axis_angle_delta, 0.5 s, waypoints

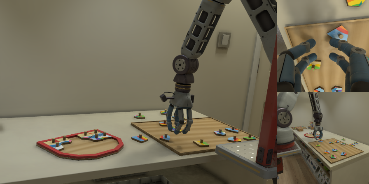R 648 160 67, 0 1 -100, 100 -8 0, 28, tips 18 -22 147, 18 22 147, -18 22 147, -18 -22 146. Camera -451 1001 478, 84 -50 -20, -49 -87 9

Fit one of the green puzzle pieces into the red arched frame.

position: -4.1 -10.8 -0.6; rotation: -0.04 -0.02 1.00 16.3; gripper: 2.8; thumb: 0.0 0.0 0.0; index: 0.0 0.0 0.0; middle: 0.0 0.0 0.0; ring: 0.0 0.0 0.0
